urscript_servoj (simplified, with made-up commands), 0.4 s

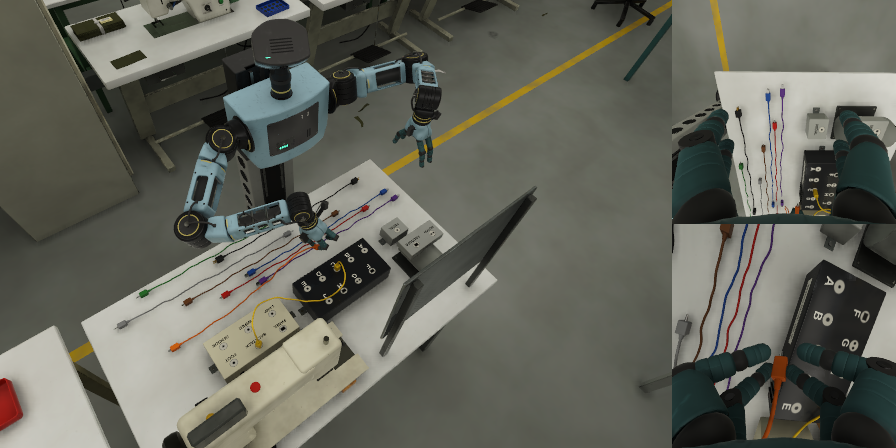R joints 62 51 -62 122 78 -86 46, 423 -111 143, 12 28 -95, 93 31 21, 21, tips 19 -19 109, 19 19 109, -19 8 128, -19 -19 132. L joints 105 77 -81 121 -74 109 46, 372 309 276, 0 0 -100, 100 0 0, 112, tips 19 66 131, 19 -66 131, -19 -66 131, -19 66 131. Torso joints 677. Base. Camera 969 -558 1306, -41 38 -83, 61 79 6
right: servoj([1.0797, 0.8858, -1.0764, 2.1353, 1.3647, -1.5009, 0.7959])
right: rq_move(206)
right: set_thumb([0.019, -0.019, 0.109])
right: set_index([0.019, 0.019, 0.109])
right: set_middle([-0.019, 0.008, 0.128])
right: set_ring([-0.019, -0.019, 0.132])
left: servoj([1.8377, 1.3495, -1.4117, 2.1092, -1.2925, 1.8960, 0.8098])
left: rq_move(0)
left: set_thumb([0.019, 0.066, 0.131])
left: set_index([0.019, -0.066, 0.131])
left: set_middle([-0.019, -0.066, 0.131])
left: set_ring([-0.019, 0.066, 0.131])
set_torso([0.677])
set_base([0.000, 0.000, 0.0000])

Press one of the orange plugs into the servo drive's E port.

right: servoj([1.1836, 0.8181, -1.1669, 2.0817, 1.2633, -1.6889, 0.6611])
right: set_middle([-0.019, -0.006, 0.120])
right: set_ring([-0.019, -0.004, 0.127])
set_base([0.000, 0.000, -0.0001])
